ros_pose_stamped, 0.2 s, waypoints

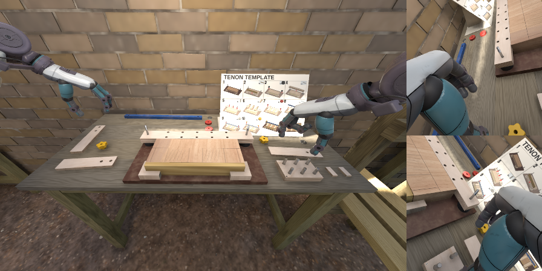R 654 -238 141, 3 -3 -100, 73 68 0, 56, tips 22 4 153, 21 108 154, 8 54 93. L 690 529 175, 1 0 -100, -57 82 0, 68, tips 21 -14 153, 29 -102 155, 6 -102 155. Camera 264 13 420, 79 12 -60, 15 -99 0
right_pose: {position: {x: 0.6536, y: -0.2377, z: 0.1413}, orientation: {x: 0.401, y: 0.916, z: -0.009, w: 0.018}}
right_gripper: {position: 0.0564}
right_thumb: {thumb_x: 0.0215, thumb_y: 0.0043, thumb_z: 0.1530}
right_index: {index_x: 0.0213, index_y: 0.1083, index_z: 0.1545}
right_middle: {middle_x: 0.0083, middle_y: 0.0541, middle_z: 0.0929}
left_pose: {position: {x: 0.6902, y: 0.5288, z: 0.1749}, orientation: {x: -0.300, y: 0.954, z: 0.001, w: 0.003}}
left_gripper: {position: 0.0681}
left_thumb: {thumb_x: 0.0214, thumb_y: -0.0137, thumb_z: 0.1530}
left_index: {index_x: 0.0295, index_y: -0.1023, index_z: 0.1550}
left_middle: {middle_x: 0.0058, middle_y: -0.1022, middle_z: 0.1546}

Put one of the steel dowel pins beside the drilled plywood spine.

right_pose: {position: {x: 0.6481, y: -0.2388, z: 0.1392}, orientation: {x: 0.400, y: 0.915, z: -0.017, w: 0.038}}
right_gripper: {position: 0.0424}
right_thumb: {thumb_x: 0.0216, thumb_y: 0.0154, thumb_z: 0.1531}
right_index: {index_x: 0.0213, index_y: 0.0978, index_z: 0.1545}
right_middle: {middle_x: 0.0082, middle_y: 0.0540, middle_z: 0.0936}
left_pose: {position: {x: 0.6903, y: 0.5289, z: 0.1748}, orientation: {x: -0.300, y: 0.954, z: 0.002, w: 0.003}}
left_gripper: {position: 0.0679}
left_thumb: {thumb_x: 0.0215, thumb_y: -0.0131, thumb_z: 0.1531}
left_middle: {middle_x: 0.0059, middle_y: -0.1024, middle_z: 0.1547}
